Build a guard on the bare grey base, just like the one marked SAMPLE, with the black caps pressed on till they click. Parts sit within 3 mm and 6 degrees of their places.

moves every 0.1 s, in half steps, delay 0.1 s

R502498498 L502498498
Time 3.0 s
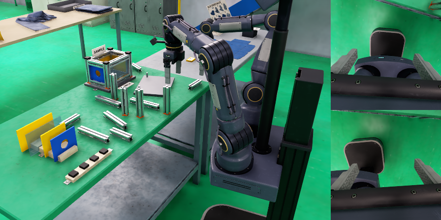C529 R554668653500600500539500592110e628598629 L511645578500600500539500592110e545595508

R502494498 L502494498
R502484498e500484500 L502484498e500484500
R502468498e500468500 L502468498e500468500
R502454498e500456500 L502454498e500456500
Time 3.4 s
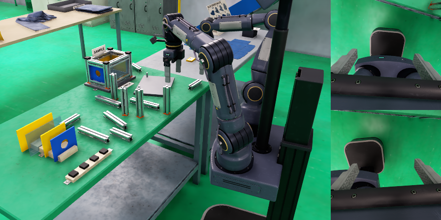C529 R554666653500600500539500592110e628597629 L511643578500600500539500592110e545594508

R502444498e502456500 L502446498e500456500
R502444498e502456500 L502446498e500456500
R502452498e500456500 L502452498e500456500
R502454498e500456500 L502454498e500456500
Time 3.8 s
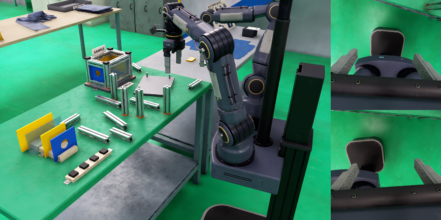C529 R554655653500600500539500592110e628588629 L511632578500600500539500592110e545585508

R502458498e500456500 L502458498e500456500
R502458498e500456500 L502458498e500456500
R502456498e500456500 L502456498e500456500
R502454498e500456500 L502454498e500456500
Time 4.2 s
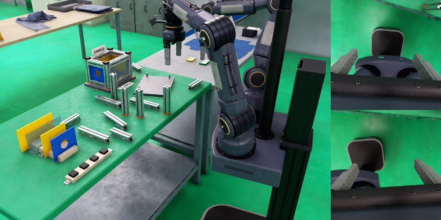C529 R554646653500600500539500592110e628579629 L511623578500600500539500592110e545576508

R502460498e498456500 L504460498e500458498
R502472498e498460500 L502472498e500460498
L502486498
hold
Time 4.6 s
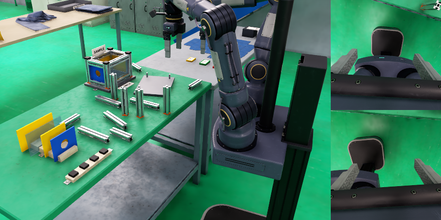C529 R554639653500600500539500592110e628570629 L511616578500600500539500592110e544567508

hold
hold
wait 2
B502500496
B504499488
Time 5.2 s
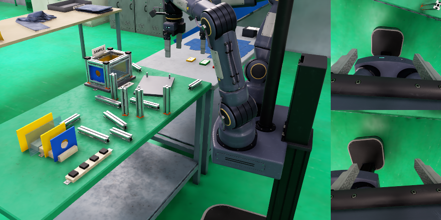C529 R554639653500600500539500592110e628569629 L511616578500600500539500592110e545567508

B508498478
B511497468
B514496460
B517495451
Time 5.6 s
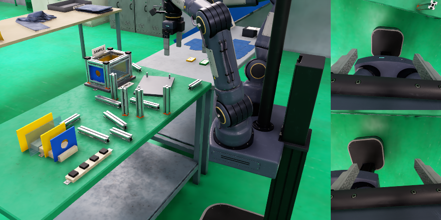C529 R558639657500600500544500590110e630569630 L511616585500600500544500590110e540567513

B520494444
B523493437
B525493430
B526492426
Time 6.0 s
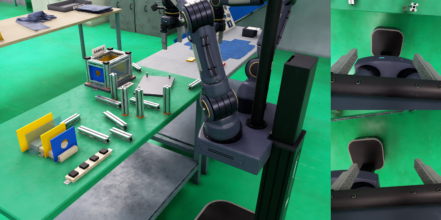C529 R568639668500600500558500582110e636569630 L511616604500600500558500581110e528567529

B527491421
B529490416
B529491416
B531491413
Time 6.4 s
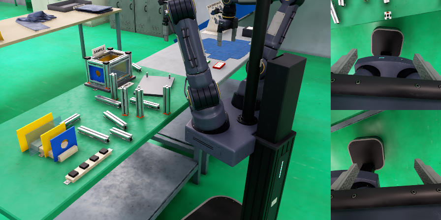C529 R586639681500600500574500567110e643569628 L516616631500600500575500567110e516567553

R500498498 B530491414
B530490415
B530490414
B528491420
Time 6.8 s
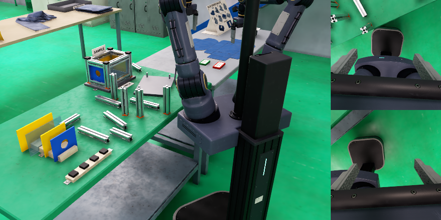C529 R612639690500600500590500544110e653569624 L530616662500600500590500543110e509566591

B527492423
B526492426
B523493435
B520494441
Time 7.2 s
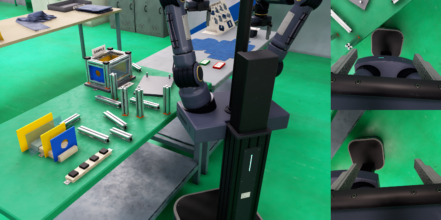C529 R631639693500600500597500526110e657569620 L545616681500600500597500525110e510566611

B518495448
B515496456
B513496465
B510497473
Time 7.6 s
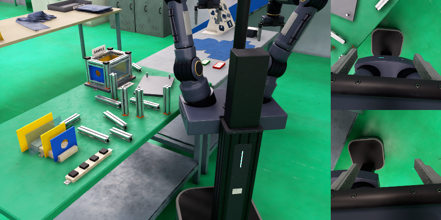C529 R646639692500600500599500511110e661569616 L559616693500600500599500510110e514566630

B506498483
B503500492
hold
hold
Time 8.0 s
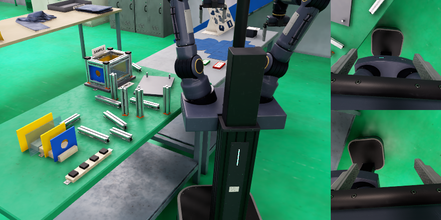C529 R651639691500600500600500505110e662569614 L565616697500600500600500505110e516566636

hold
hold
hold
hold
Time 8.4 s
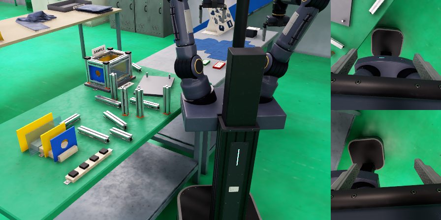C529 R651639691500600500600500505110e662569615 L565616697500600500600500505110e516567636

L481498492500500500460
L462500483500498500460
L437516473500494500460
L421534469500490500460
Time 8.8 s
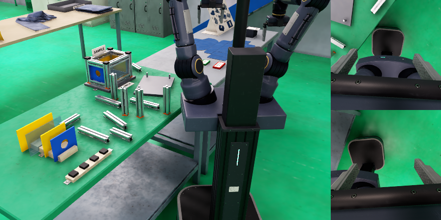C529 R651639691500600500600500505110e662569614 L560617695500600500600500506096e512566632

L409546466500484500465
L407550464500482500500
L404552460500480500500
L406552458500480500500
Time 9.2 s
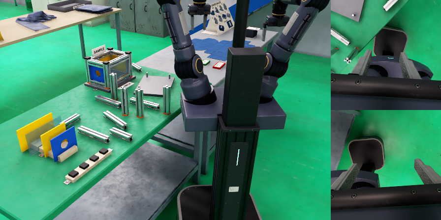C529 R651639691500600500600500505110e662569615 L542627689500600500599500517054e503568619

L406552456500478500500
L410552454500478500500
L411552451500480502500
L413554447500480502500
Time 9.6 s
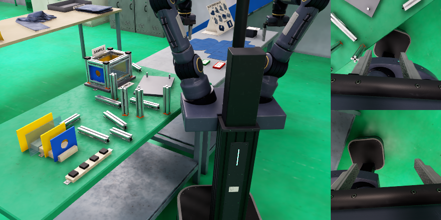C529 R651639691500600500600500505110e662569615 L525636681501600500595499530054e498570608

L417554445500480502500
L419552443500478500500
L420552439500480500500
L422552436500480500500
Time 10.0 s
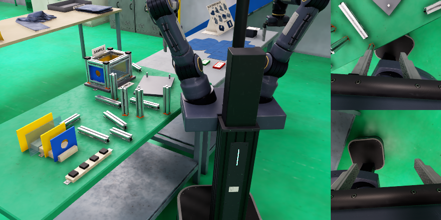C529 R651639691500600500600500505110e662569615 L508648670500600500590500543054e497573594

L426554430500480502500e507520441
L427552428500478502500e511520445
L429552428500478502500e518518450
L431552426500478500500
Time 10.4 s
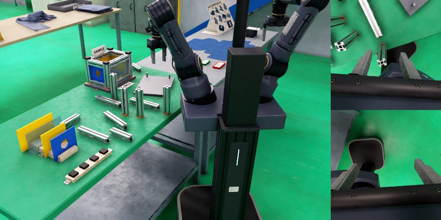C529 R651639691500600500600500505110e662569615 L492659656501600500583499556054e499577582

L433554424498480500500
L433552424498480502500
L440550429498484502500
L444550435500488502500
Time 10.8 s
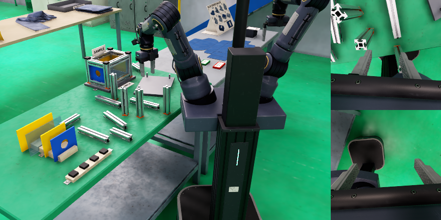C529 R651639691500600500600500505110e662569614 L477671639501600500572499569054e505579574

L458544451500492502500e498500500
L473536472e493500507
L489520489e493498509
L496506496
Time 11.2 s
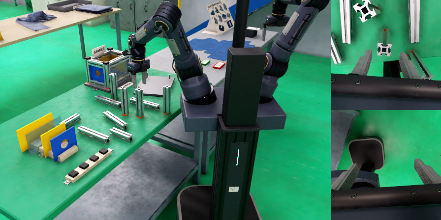C529 R651639691500600500600500505110e662570614 L469680631500600500569499572054e504579575

hold
hold
L500514502
L500532502
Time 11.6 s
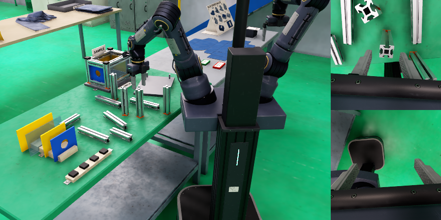C529 R651639691500600500600500505110e662569614 L469681631500600500569500572054e503578576

L500546504
L500546502
L500540500
L500528500
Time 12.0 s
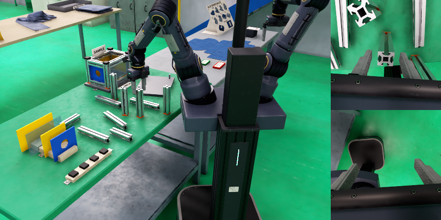C529 R651639691500600500600500505110e662569614 L469689631500600500569500572054e500576584

L500514500
hold
hold
L500500498500500500466
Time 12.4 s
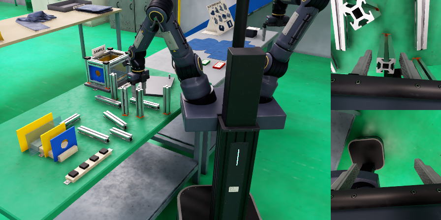C529 R651639691500600500600500505110e662569614 L469693631500600500569500572054e497575588

hold
hold
hold
L502498500
hold
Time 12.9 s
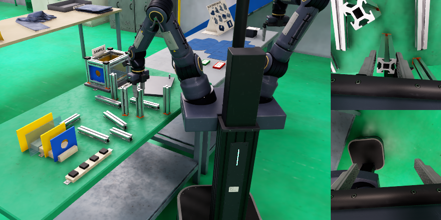C529 R651639691500600500600500505110e662569614 L469693631500600500569500572030e497575588

L500496500
L500478502
L501458510
L501444536500504500500
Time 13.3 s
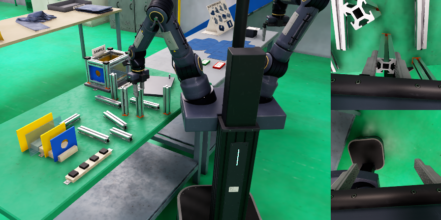C529 R651639691500600500600500505110e662569614 L469691631500600500569500572030e498575587

L502440564500510500500
L503450586500518500500e481496534
L504466590500522500500e477490556
L505480578500520500500
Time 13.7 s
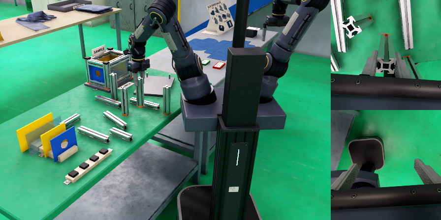C529 R651639691500600500600500505110e662569614 L469679645500600500575500566030e497574591

L503490554502512500500
L500494528502506500500
hold
hold
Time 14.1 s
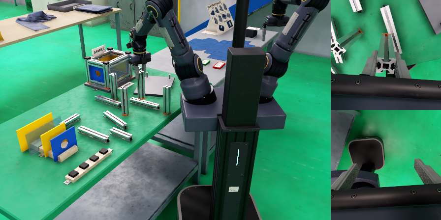C529 R651639691500600500600500505110e662569614 L470677655500600500580500560030e497572598

hold
hold
L502496520500506500500
L502494544500512500500
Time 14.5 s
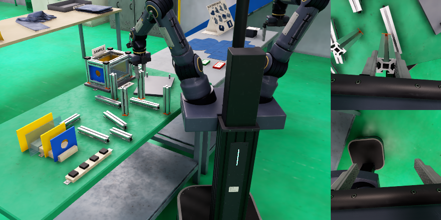C529 R651639691500600500600500505110e662569614 L469677655500600500580500560030e497572598

L504492574500518500500
L504490596500524500500
L503488608500526502500
L504488614502528502500
